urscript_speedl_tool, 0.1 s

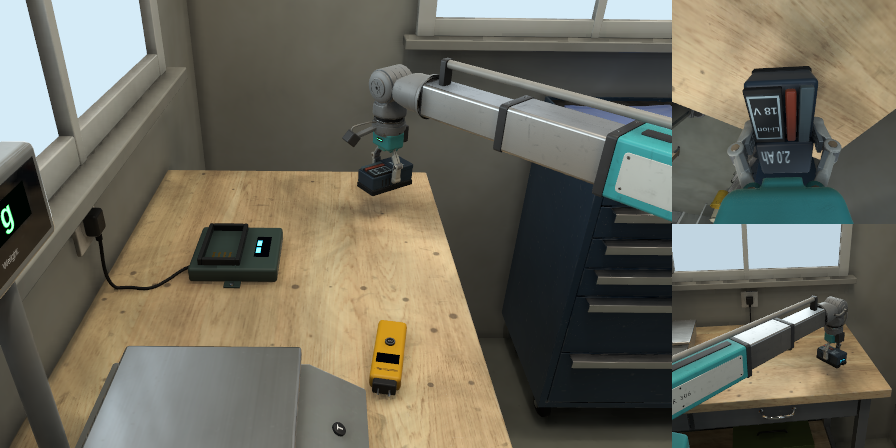R 113 538 1125, 0 100 0, -56 0 83, 55. Camera 629, 1 51 86, 100 -1 0

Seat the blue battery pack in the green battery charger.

speedl(in_tool([0.104, 0.019, -0.001, 0.00, 0.00, 0.68]), a=5)
rq_move(90)
